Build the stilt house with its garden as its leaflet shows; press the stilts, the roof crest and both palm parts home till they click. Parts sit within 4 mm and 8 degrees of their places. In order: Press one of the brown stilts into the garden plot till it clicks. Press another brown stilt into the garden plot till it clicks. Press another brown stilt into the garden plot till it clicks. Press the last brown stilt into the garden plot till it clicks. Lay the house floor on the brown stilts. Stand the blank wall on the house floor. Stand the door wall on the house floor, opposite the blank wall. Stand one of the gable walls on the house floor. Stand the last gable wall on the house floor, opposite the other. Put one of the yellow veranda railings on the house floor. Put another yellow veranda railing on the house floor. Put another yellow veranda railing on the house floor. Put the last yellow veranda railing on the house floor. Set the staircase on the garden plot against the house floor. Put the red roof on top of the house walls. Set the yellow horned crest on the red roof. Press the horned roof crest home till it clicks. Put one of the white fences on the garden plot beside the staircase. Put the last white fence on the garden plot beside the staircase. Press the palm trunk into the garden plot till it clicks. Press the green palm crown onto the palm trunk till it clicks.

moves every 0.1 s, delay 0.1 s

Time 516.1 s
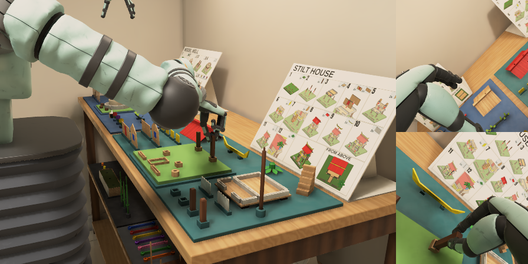C516 R512579488505600503597494523001t513527605i515544606m505538553e491537407 L436500582499600500409499458081t513510603i518411604m503410605e347486573

hold
R499498499
R499498499500499500500
R500498499499495501500
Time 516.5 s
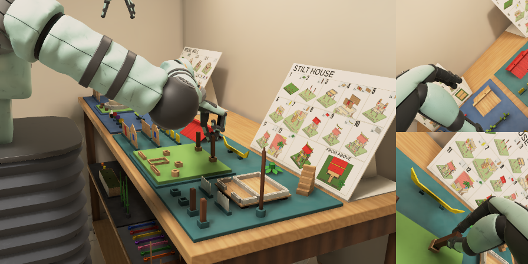C516 R512579488505600502597494523001t514527605i515545606m505538553e491537407 L436500582499600500409499458081t513510603i518411604m503410605e347486573

R500499499497491501500
R500499499498493501500
R499499499
R499500499
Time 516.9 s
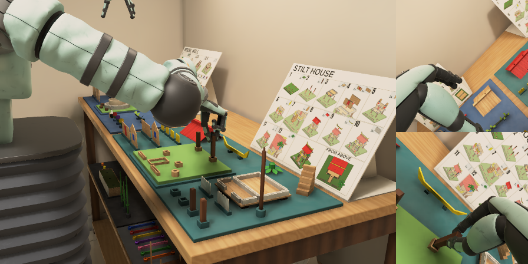C516 R512579488504600500595496532001t514527605i515545606m505538553e491536406 L436500582499600500409499458081t513510603i518411604m503410605e347486573

R499502499
R499502498
R500502498
R500503499
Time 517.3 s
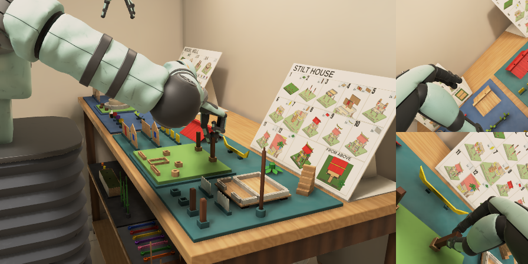C516 R512581488503600500595497532001t514527605i515545606m505538553e491537406 L436500582499600500409499458081t513510603i518411604m503410605e347486573

R500503499
R499502499
R499501499
R499501499t503513496i501489496
